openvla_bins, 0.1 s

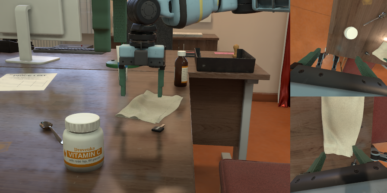R -9 -13 873, -1 96 27, 100 3 -6, 85. L -48 -85 485, -1 96 26, 11 -26 96, 110. Camera 283, 1 -96 -26

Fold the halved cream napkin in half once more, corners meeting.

132 126 135 128 113 124 188 128 128 128 128 128 128 255
